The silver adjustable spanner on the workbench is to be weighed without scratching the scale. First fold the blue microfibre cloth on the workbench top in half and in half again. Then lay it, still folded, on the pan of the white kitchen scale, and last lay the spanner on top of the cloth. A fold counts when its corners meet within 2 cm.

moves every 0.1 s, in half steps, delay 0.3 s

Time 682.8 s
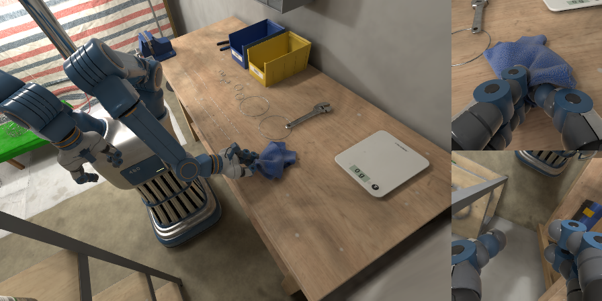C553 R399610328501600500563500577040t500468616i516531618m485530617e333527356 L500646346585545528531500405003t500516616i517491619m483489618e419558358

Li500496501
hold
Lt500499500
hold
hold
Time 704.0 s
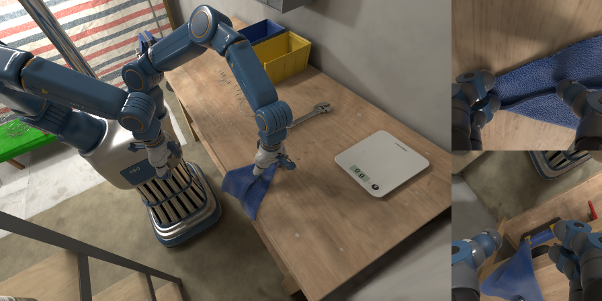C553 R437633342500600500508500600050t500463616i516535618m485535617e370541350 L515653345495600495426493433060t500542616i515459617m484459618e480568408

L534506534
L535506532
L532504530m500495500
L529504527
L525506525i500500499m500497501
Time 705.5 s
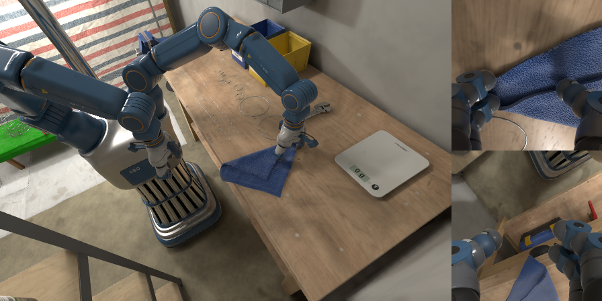C553 R437633342500600500508500600050t500463616i516535618m485535617e370541350 L532653361495600495426493433060t500542616i515460617m485459617e484573416

L501488503t500504500i500495500m500493500
L500472500t500510500i500487500m500486500
L498464490499496497500t500511500m500485500
L495468479501490494500i500491500m500492500
L492482469500484491500m500498499
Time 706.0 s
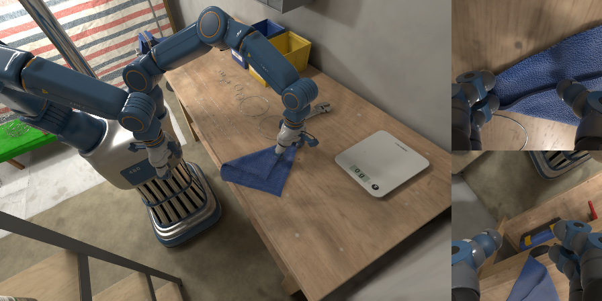C553 R437633342500600500508500600050t500463616i516535618m485535617e370541350 L532650361495600495427493433067t500545616i515456618m485454618e483571416

L492494460501480489500i500499500
L491502457502478488500m500502500
R500500500 L491506457502478488500m500501500
L493512467501482489500
L494522477499488493500
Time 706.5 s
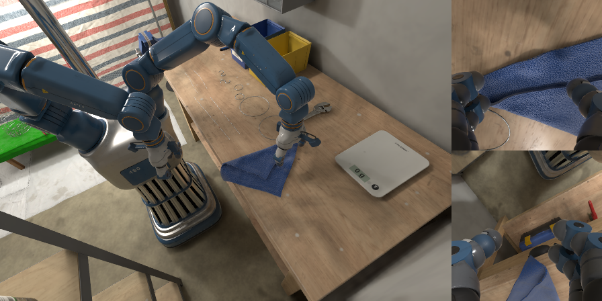C553 R437633342500600500508500600050t500463616i516535618m485535617e370541350 L530646352504600496437499422083t500553616i515448618m485447617e481568410

L498526487500494496500
L499524497
L500514500
hold
hold
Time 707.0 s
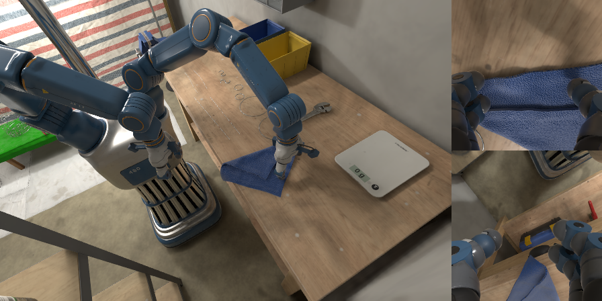C553 R437633342500600500508500600050t500463616i516535618m485535617e370541350 L529652346510599498446503416083t500553616i515448618m485448617e480570406

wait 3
L497506501
L497514501
L500516500
L500516500
L500514500
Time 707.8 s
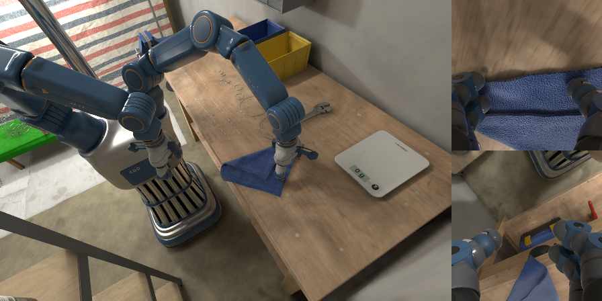C553 R437633342500600500508500600050t500463616i516535618m485535617e370541350 L529653346510599497445503416083t500553616i515448618m485448617e481570405

L500512500
L499510502
hold
Lm500501500
hold
hold
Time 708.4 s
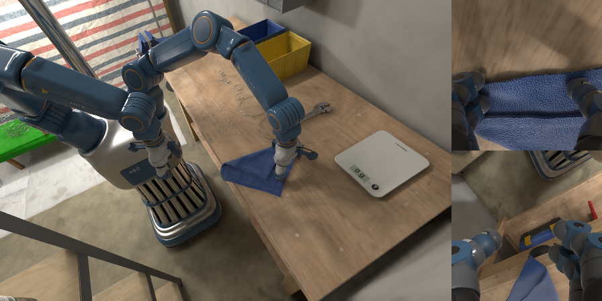C553 R437633342500600500508500600050t500463616i516535618m485535617e370541350 L529653346510599496446502416083t500553616i515448618m485448617e481570406

L494510499502494501500
L486508497502488501500
L478508495503486499500t500501500m500502501
L474508493503484499500
L471508494502480501500m499502501
L471506494502478501500
L468506492502476501500m498502500
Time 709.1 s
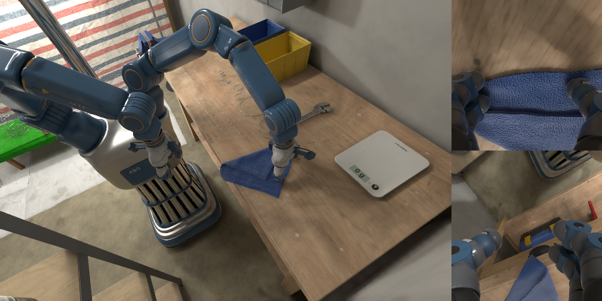C553 R437633342500600500508500600050t500463616i516535618m485535617e370541350 L525653345511599497454503411082t500553616i515448618m486448617e479568405

L465508493502476501500
L465508493502474501500t500502500
L463506492502472501500m498502500
L462506491502472501500
L460506490502472501500t500501500m497501500
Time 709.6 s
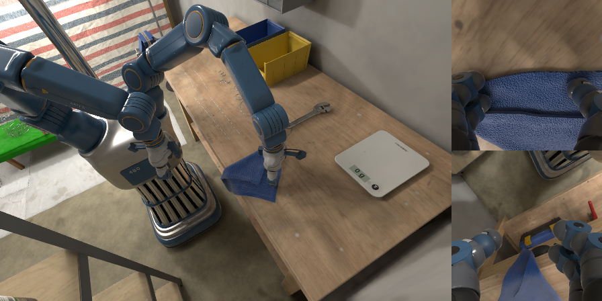C553 R437633342500600500508500600050t500463616i516535618m485535617e370541350 L517653343510599500475502403082t500553616i515448618m486448617e477564403

L459504492502472501500
L461504493502472501500
L462506491502472501500
L463506492502472501500t500499500
L463506492500472500500m499500500
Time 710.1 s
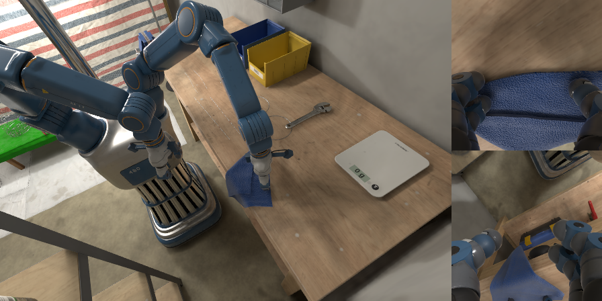C553 R437633342500600500508500600050t500463616i516535618m485535617e370541350 L507653341510599503501503400084t500555616i515448618m484449617e473561400

L465506493500474500500
L467506494502476501500
L467506494502478501500m499500500
L471506494502484501500t500499501
L473506495502490501500
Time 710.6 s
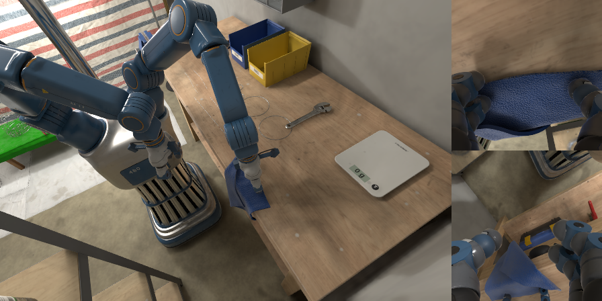C553 R437633342500600500508500600050t500463616i516535618m485535617e370541350 L498653339509599505526503403083t500554616i515448618m484448617e470558397

L477506497
L480506496
L488506498t500498500
hold
Lt500498500m500500501
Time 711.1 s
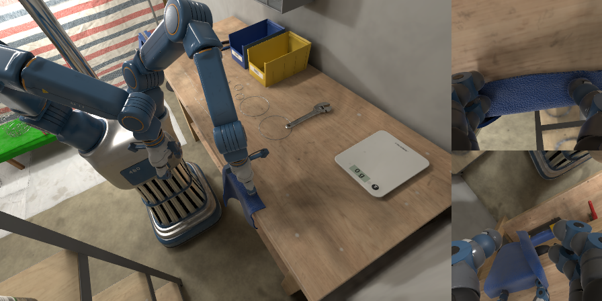C553 R437633342500600500508500600050t500463616i516535618m485535617e370541350 L492653337509599506534502406084t500554616i515448618m484448617e468556395

hold
hold
Lt500498500
hold
hold
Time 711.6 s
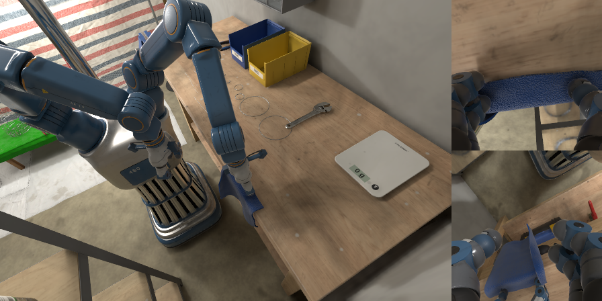C553 R437633342500600500508500600050t500463616i516535618m485535617e370541350 L492653337509599506534503406083t500554616i515448618m485448618e468556395

hold
Lm499500500
hold
Lm499500499
hold
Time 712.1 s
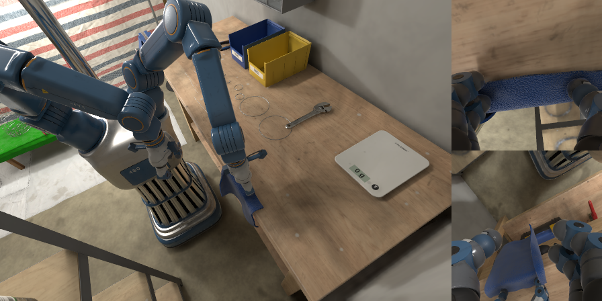C553 R437633342500600500508500600050t500463616i516535618m485535617e370541350 L492653337508599506534503406083t500553616i515448618m485448618e468556395

hold
hold
hold
hold
hold
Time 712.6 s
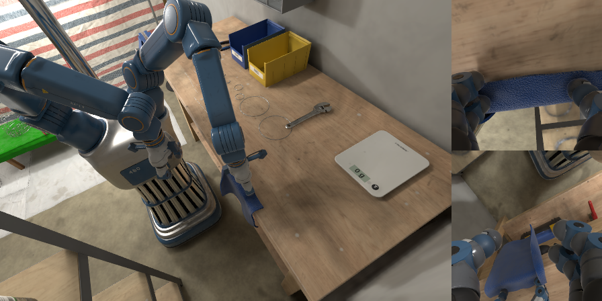C553 R437633342500600500508500600050t500463616i516535618m485535617e370541350 L492653337509599506534503406083t500553616i515448618m485448617e468556395

Lt500499501
Lm500501501
hold
hold
hold
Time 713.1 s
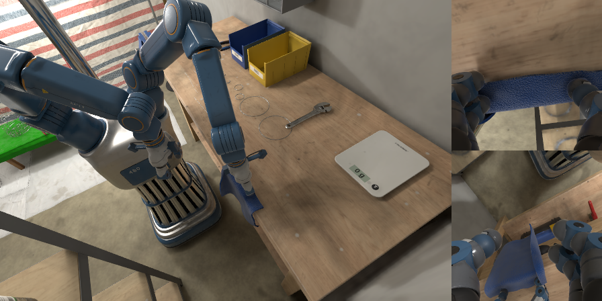C553 R437633342500600500508500600050t500463616i516535618m485535617e370541350 L492653337509599506534502406083t500554616i515448618m485448617e468556395

hold
hold
hold
hold
Lt500498500m499500500
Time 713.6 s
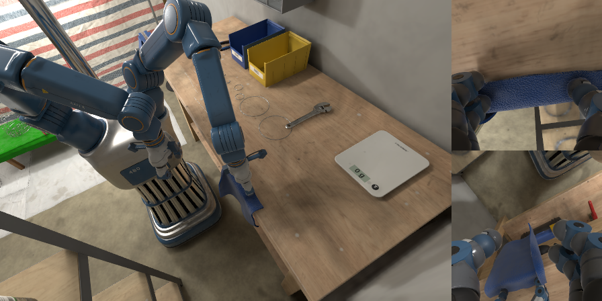C553 R437633342500600500508500600050t500463616i516535618m485535617e370541350 L492653337509599506534502406083t500554616i515448618m485448618e468556395

hold
hold
hold
Lt500499500
hold
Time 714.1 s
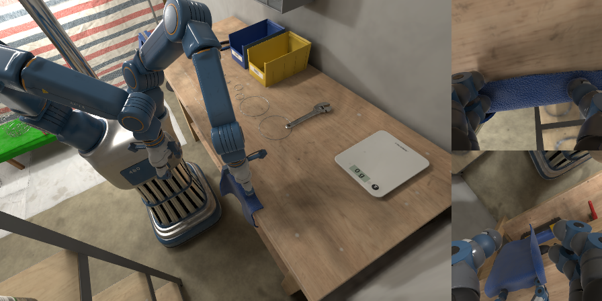C553 R437633342500600500508500600050t500463616i516535618m485535617e370541350 L492653337509599506534502406083t500553616i515448618m485448618e468556395

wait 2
Lt500499500
L501506503
L508506506
L515506510
L522506514502502501500
L526506516t500499500
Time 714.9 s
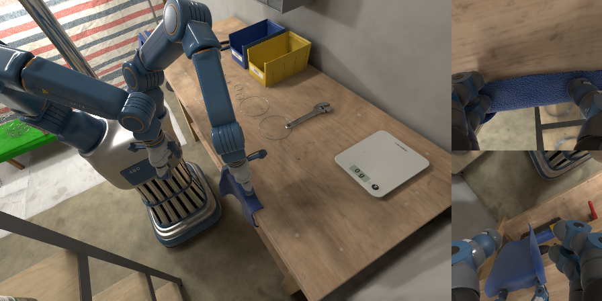C553 R437633342500600500508500600050t500463616i516535618m485535617e370541350 L492653337508599506534503406083t500553616i515448618m484448617e468556395

L527506517502504501500m502500500
L531506519503504499500
L533506519501506498500
L533506519500506500500
L534506520502508501500
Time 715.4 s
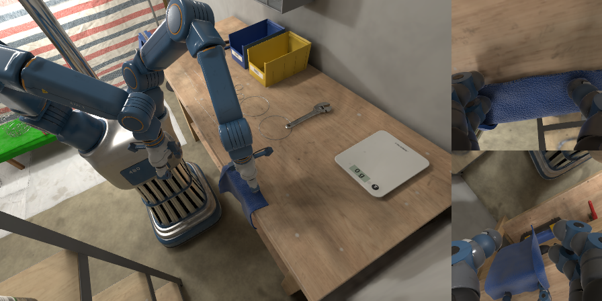C553 R437633342500600500508500600050t500463616i516535618m485535617e370541350 L497653340508600506531503405082t500553616i515448618m484448617e470557397

L537506520503510499500m502500500
L539506521503510499500
L538506522502510501500
L540506523500512500500
L540506523500514500500
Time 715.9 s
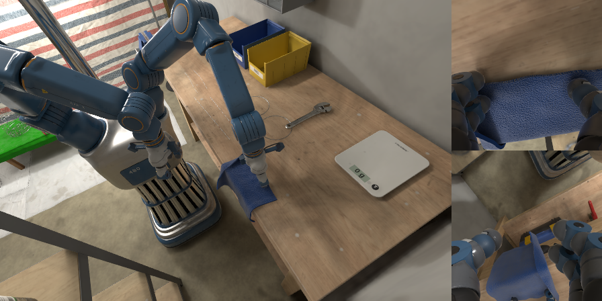C553 R437633342500600500508500600050t500463616i516535618m485535617e370541350 L506653344509599505524503403082t500553616i515448618m485448617e472559401

L539506521503514499500t500500501
L537506520503514499500
L538506522503514499500
L538508522502516501500t500499500
L534508520502516501500t500499500i500499500m500501500
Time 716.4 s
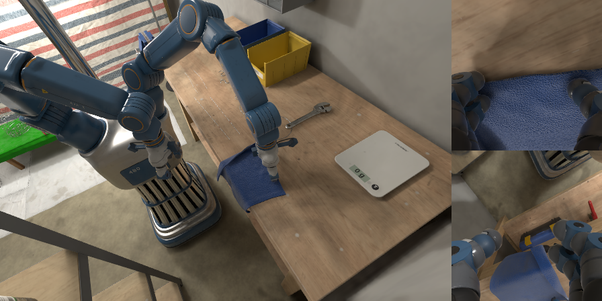C553 R437633342500600500508500600050t500463616i516535618m485535617e370541350 L516653349509599504511503401083t500554616i515448618m485448617e475562404

L533506519503514499500t500497500i500501500m500503500
L531506519503514499500t500494500i500504500m500505500
L529508518500512500500t500493500i500505500m500506500
L527508517500512500500m500504500
L524506515503512499500m500503500
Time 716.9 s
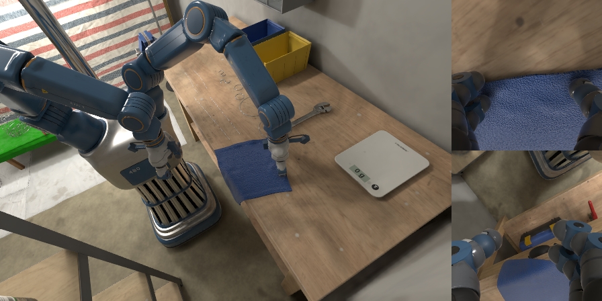C553 R437633342500600500508500600050t500463616i516535618m485535617e370541350 L525653353510599503497503400083t500555616i515448618m485449617e478565408

L523506512503510499500i500503499
L517508511503508499500m501502500
L510508507
Li500501500
hold
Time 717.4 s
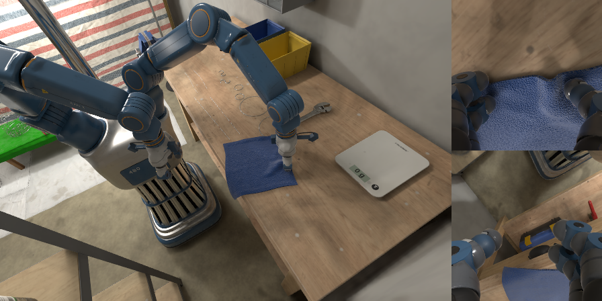C553 R437633342500600500508500600050t500463616i516535618m485535617e370541350 L531653356510599501487503401073t500550616i515453617m484454617e480567409

hold
L503504504
L503502504t500499500i500498500m500499500
L501500503t500502500i500495500m500495500
L501498503t500504500i500493500m500492500
L499500502500500500500t500505500
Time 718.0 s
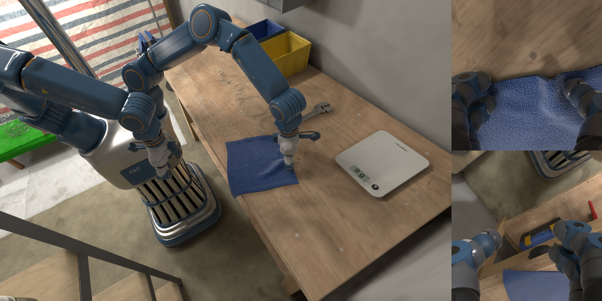C553 R437633342500600500508500600050t500463616i516535618m485535617e370541350 L532653357510599501486503401072t500550616i515455617m485455617e480567409

L500500500
Lt500503500m500497500
Lt500502500
Lt500502500
L497488501t500494500i500506500m500507500
R502500501 L498468499t500488500i500512500m500513500
